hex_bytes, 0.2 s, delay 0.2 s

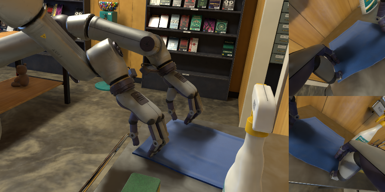R 26 361 585, 3 100 -2, 83 -3 -56, 45, tips 16 20 137, 25 81 138, 6 81 137, -15 82 134. L 139 363 762, 4 100 -1, -86 4 50, 28, tips 17 -32 135, 25 -75 137, 6 -79 137, -14 -77 134. Camera 1248, 2 36 93, 100 -6 0

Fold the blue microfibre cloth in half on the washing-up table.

8027F683F8008008009548008008008008008008008008008008008007FD80E843800800800985800800800800800800800800800800800800
